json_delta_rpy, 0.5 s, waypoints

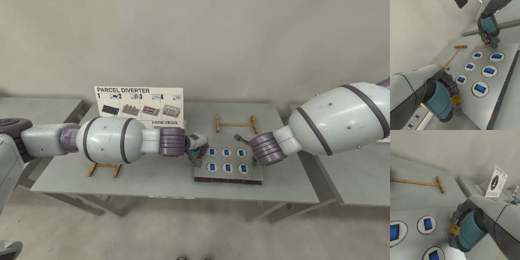R 483 -269 70, -1 -1 -100, 70 -71 0, 33, tips 21 32 153, 34 85 154, 9 84 154. L 487 6 71, -1 -1 -100, -85 52 1, 32, tips 21 -32 153, 34 -84 154, 9 -85 154. Base. Head 3 50. Camera 144 3 662, 64 3 -77, 4 -100 0

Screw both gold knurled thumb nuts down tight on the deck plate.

{"right": {"position": {"x": -0.9, "y": -1.0, "z": 1.2}, "rotation": {"roll": 0.3, "pitch": -0.3, "yaw": 29.3}, "grip": 0.17, "thumb": {"thumb_x": 0.1, "thumb_y": 5.5, "thumb_z": 0.0}, "index": {"index_x": 0.0, "index_y": -6.7, "index_z": 0.0}, "middle": {"middle_x": 0.0, "middle_y": -7.5, "middle_z": 0.0}}, "left": {"position": {"x": 0.0, "y": -1.0, "z": 0.4}, "rotation": {"roll": 0.2, "pitch": -0.7, "yaw": 29.4}, "grip": 0.18, "thumb": {"thumb_x": 0.7, "thumb_y": -2.8, "thumb_z": 0.0}, "index": {"index_x": 0.0, "index_y": 6.7, "index_z": 0.0}, "middle": {"middle_x": 0.0, "middle_y": 8.0, "middle_z": 0.0}}, "base": {"forward": 0.0, "left": -0.1, "turn_left": 0.0}}
